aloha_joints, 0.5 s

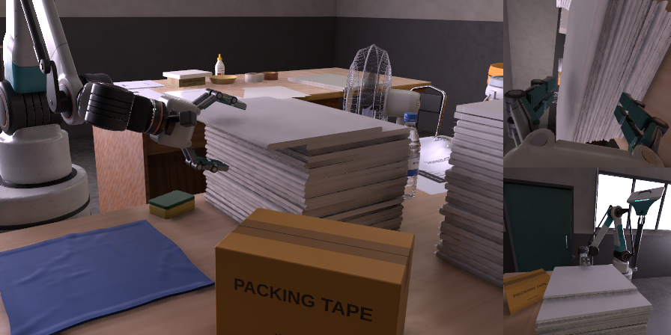R joints 81 19 149 71 81 3, 337 -429 1115, 95 -1 -32, -32 0 -95, 115. Torso joints 125. Camera -155 -1289 1362, 51 81 -30, 85 -53 1
[1.415, 0.330, 2.608, 1.244, 1.413, 0.052, 0.96, 0.125]

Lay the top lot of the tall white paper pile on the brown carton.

[1.432, 0.456, 2.752, 1.539, 1.426, 0.005, 0.36, 0.125]
